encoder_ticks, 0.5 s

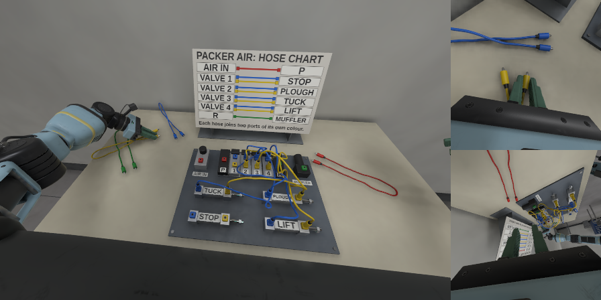R joints 102 84 -70 75 134 -88 -77, 464 -519 251, 26 70 -67, -94 34 0, 25. L joints 93 40 -81 31 129 -68 91, 657 396 16, 28 -60 -75, -91 -42 0, 14. Torso joints 436. Base. Head 5 50. Camera 175 7 522, 64 6 -76, 9 -100 0
3205,3008,1257,2897,3568,1044,1169,25,3104,2503,1123,2405,3514,1276,3081,14,436,0,0,2048,2109,2615

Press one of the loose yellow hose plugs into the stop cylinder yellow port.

3205,3009,1257,2898,3568,1045,1170,25,3115,2532,1121,2459,3504,1281,3113,0,436,0,0,2048,2109,2615
